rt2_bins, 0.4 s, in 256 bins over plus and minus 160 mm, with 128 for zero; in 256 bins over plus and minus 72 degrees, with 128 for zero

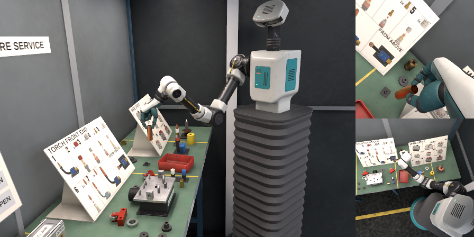R 554 -297 199, 0 0 -100, 78 -62 0, 6, tips 16 33 124, 16 63 125, 7 44 63, -10 43 56, -22 42 51. Base. Camera 1255 820 600, -59 -76 -27, -78 63 -4

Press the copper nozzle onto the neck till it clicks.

0 116 132 156 128 128 153 255 128 128 128 128 128 128 128 128 128 128 128 128 128 128 128 128 128 128
